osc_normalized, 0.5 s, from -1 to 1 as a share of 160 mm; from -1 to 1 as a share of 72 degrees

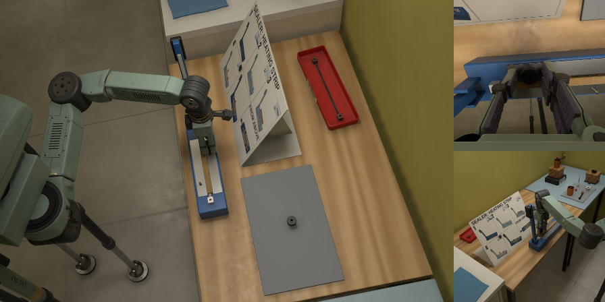R 525 369 89, 0 0 -100, 30 -95 0, 38. Base. Camera 883 -335 1351, -20 46 -86, 97 21 -12

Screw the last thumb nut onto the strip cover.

[0.016, -0.011, 0.101, -0.001, 0.000, 0.014, 0.36, 0.000, 0.000, 0.000]
